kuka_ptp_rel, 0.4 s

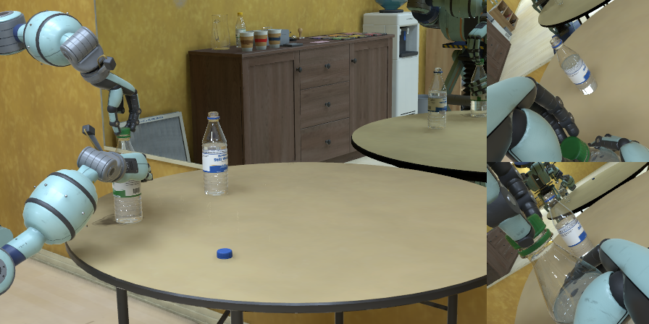R joints -11 16 12 135 49 -58 52, 458 -192 860, 35 85 -41, 93 -38 0, 34, tips 15 20 123, 21 69 124, 4 70 125, -12 78 121. L joints 105 -17 -92 83 68 -98 108, 451 -216 966, 1 0 -100, -98 -18 -1, 26, tips 15 -25 125, 24 -65 125, 6 -66 126, -10 -40 66. Torso joints 312. Camera -678 -1660 1294, 71 67 -22, 68 -73 -3

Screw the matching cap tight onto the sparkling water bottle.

R: GRIP(18.9)
L: PTP_REL {A1 -0.02, A2 -0.08, A3 -0.02, A4 -0.05, A5 -0.01, A6 -0.01, A7 0.03}
L: GRIP(8.7)
L: SET_thumb({thumb_x 2.1, thumb_y -17.9, thumb_z -6.5})
L: SET_index({index_x -1.8, index_y 9.5, index_z -2.6})
L: SET_middle({middle_x -0.9, middle_y 10.2, middle_z -3.4})
L: SET_ring({ring_x 0.5, ring_y 0.5, ring_z -2.7})
